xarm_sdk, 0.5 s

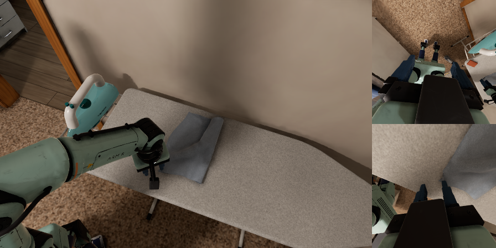R 28 -527 924, 0 0 -100, -7 -100 0, 40. L 297 -21 1184, 0 0 -100, 0 -100 0, 94. Camera -203 -475 1596, 43 -28 -86, -45 -89 7
right.set_servo_cartesian([27.5, -526.9, 924.4, 179.8, 0.1, -4.3])
right.set_gripper_position(359)
left.set_servo_cartesian([296.5, -20.8, 1184.1, 179.9, 0.2, 0.1])
left.set_gripper_position(850)

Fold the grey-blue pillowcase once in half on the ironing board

right.set_servo_cartesian([58.6, -582.9, 940.2, 179.4, -2.1, -20.5])
right.set_gripper_position(395)
left.set_servo_cartesian([296.6, -20.9, 1184.1, 179.9, 0.2, 0.1])
